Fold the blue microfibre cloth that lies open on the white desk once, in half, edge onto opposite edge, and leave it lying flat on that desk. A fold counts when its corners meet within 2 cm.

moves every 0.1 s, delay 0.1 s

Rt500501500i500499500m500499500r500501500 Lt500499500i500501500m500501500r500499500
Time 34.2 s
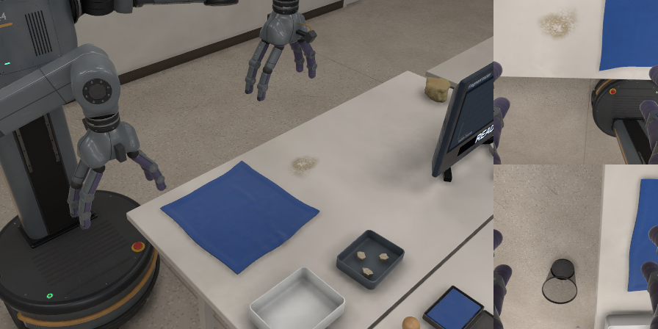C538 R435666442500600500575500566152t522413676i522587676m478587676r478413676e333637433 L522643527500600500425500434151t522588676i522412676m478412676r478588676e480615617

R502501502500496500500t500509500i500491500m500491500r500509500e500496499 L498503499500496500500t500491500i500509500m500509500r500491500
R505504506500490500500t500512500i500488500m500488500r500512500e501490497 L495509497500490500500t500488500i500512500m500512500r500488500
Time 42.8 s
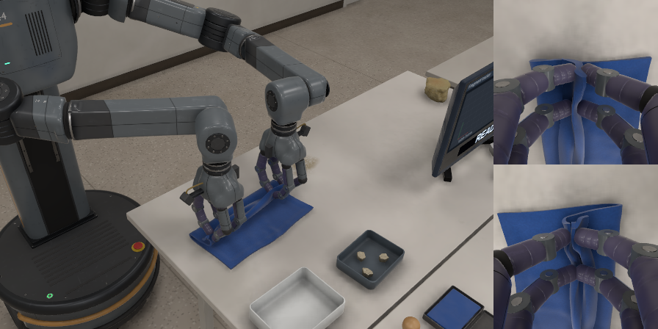C538 R485700453499600501431499573003t522487674i522508673m478507672r478494672e377627461 L522700490499600500568501427001t522513673i522492672m478489673r478510673e480636587

R501500498t500488502i500518504m500518504r500482504 L502500498t500513503i500481504m500484503r500516503
R504500496t500488502i500518503 L504500496t500513502i500482503m500484503r500517503
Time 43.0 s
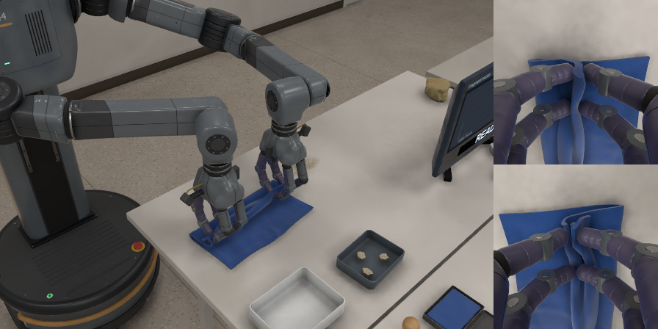C538 R485700453500600501432499573009t522484674i522511673m478510673r478490673e378627461 L522700489500600500568500427007t522515674i522489673m478487673r478513673e480636587

R507500492499500499500t500495500i500508501 L506499492t500505501i500493501m500493501r500507501
R512499487497500496500t501500500i500501500 L512500486t500501500i500499500m500499500r500501500
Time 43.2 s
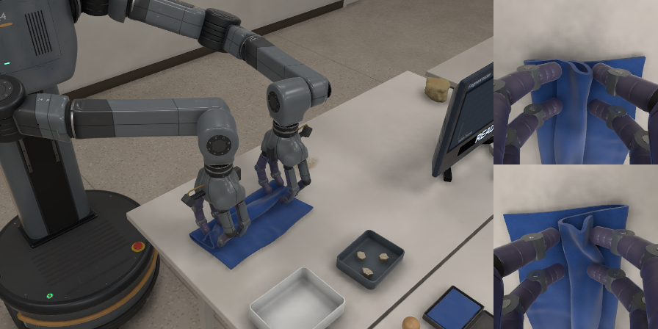C538 R487700452500600500432500573034t522474676i522526676m478523676r478477676e379627463 L523700488500600500568500427034t522527676i522474676m478474676r478526676e480636586

R516498482496500492500t500502500 L517500481t500499500i500502500m500502500
R518497479495500490500 L520499478t500494498i500508498m500508498r500492498
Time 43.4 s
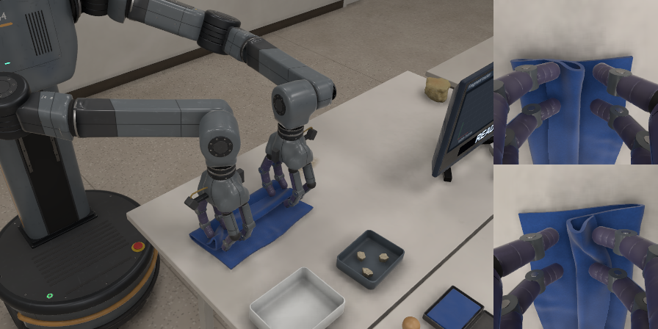C538 R490700448504600498432504573034t522474676i522527676m478524676r478476676e380626464 L527700485499600500568501427034t522527676i522474676m478474676r478526676e480635581

R518497477493500489500 L521500477t500499500i500501500m500501500r500499500
R519497478493500489500e496498494 L522500476
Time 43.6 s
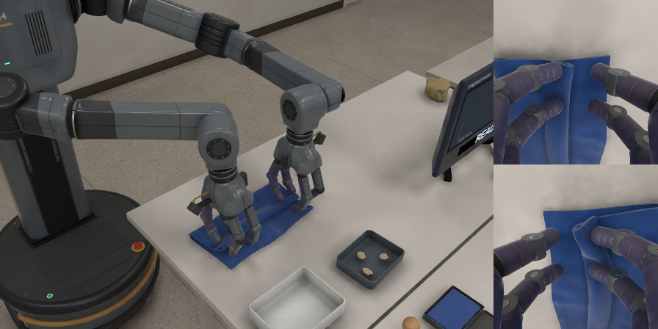C538 R494699443511599494432512573032t522475676i522526676m478525676r478475676e380626464 L531700480499600500568501427027t522523675i522478675m478478675r478523675e480634574

R519497479493500489500 L522499476
R517493480493500489500 L519495478
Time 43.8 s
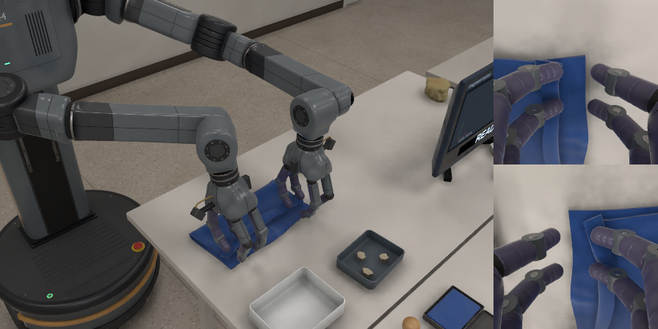C538 R499699438519597489434521572032t522475676i522526676m478525676r478475676e379626463 L536700474499600500568501427030t522525676i522476676m478476676r478524676e478632564

R514488483494500490500t500496500i500503500m500504500r500496500 L516489482t500504500i500495500m500495500r500505500
R509477486496500493500t500492500i500507500m500508500r500492500 L512479488499500497500t500508500i500491500m500492500r500508500
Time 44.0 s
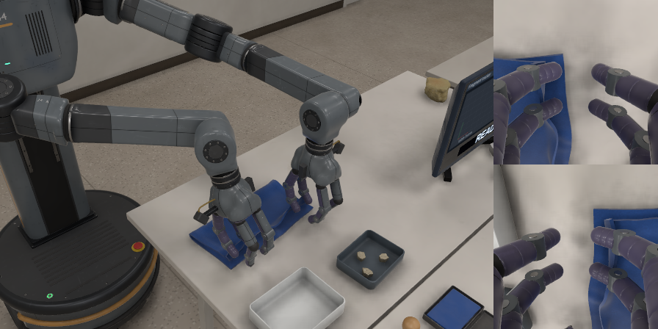C538 R503697434527595484435530570032t522475676i522526676m478525676r478475676e379626462 L540699470499600500568501427031t522525676i522475676m478475676r478525676e475628554

R505467491498500496500t500497500i500503500m500504500r500496500 L510469494498500496500t500503500i500496500m500496500r500504500
R499460494t500491500i500509500m500509500r500491500 L508462501t500509500i500490500m500490500r500509500
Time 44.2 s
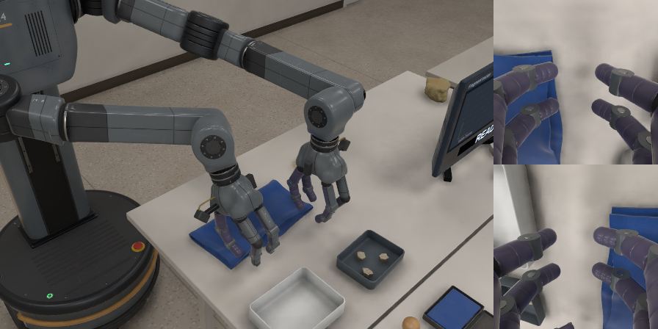C538 R505691431531593482437534570041t522470676i522530676m478530676r478470676e378625461 L543694468501600500568499427042t522531676i522470676m478470676r478530676e473624549

R496460497500500501500t500497500i500504500m500504500r500496500 L505460504t500504500i500496500m500495500r500504500
R495466498501500502500t500489500i500511500m500511500r500489500 L502466505500499501500t500511500i500488500m500488500r500512500
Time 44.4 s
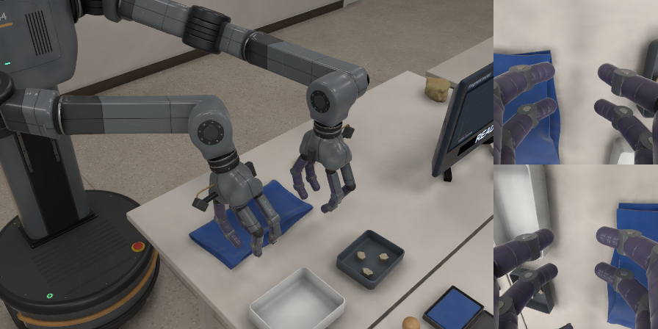C538 R505682430531593481437535569048t522466676i522533676m478533676r478467676e376622458 L544685468502600499568498427049t522534676i522466676m478466676r478534676e474621550

R495475499501500502500t500484500i500517500m500517500r500483500 L500475504501500501500t500516500i500483500m500483500r500517500
R497488500t500480500i500521500m500521500r500479500 L500487503t500519500i500480500m500481500r500520500
